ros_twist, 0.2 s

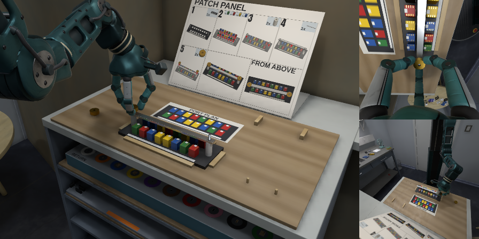R 531 -96 74, -1 0 -100, -56 83 0, 20, tips 0 -18 152, 16 9 152, -16 9 152. Base. Camera -178 -289 464, 86 9 -51, 10 -99 0

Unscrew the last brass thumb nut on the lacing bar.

twist: {linear: {x: 0.000, y: 0.000, z: 0.000}, angular: {x: -0.02, y: -0.01, z: 2.01}}
gripper: {position: 0.005}
thumb: {thumb_x: 0.000, thumb_y: -0.005, thumb_z: 0.001}
index: {index_x: 0.005, index_y: 0.005, index_z: 0.005}
middle: {middle_x: -0.006, middle_y: 0.005, middle_z: 0.005}
cmd_vel: {linear: {x: 0.000, y: 0.000}, angular: {z: 0.00}}
